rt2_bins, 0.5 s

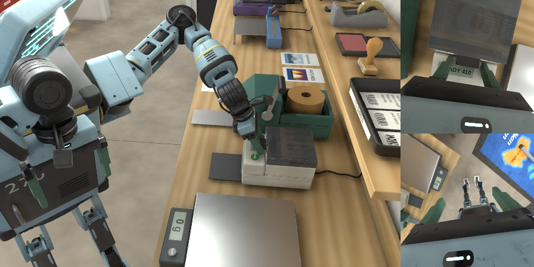R 365 11 1287, 0 0 -100, 0 -100 0, 110. L 294 599 1022, 33 34 -88, 71 -71 0, 64. Camera 853 -75 1753, -62 48 -63, 62 79 -1

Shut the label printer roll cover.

0 128 128 128 128 128 128 0 117 116 178 128 128 128 23
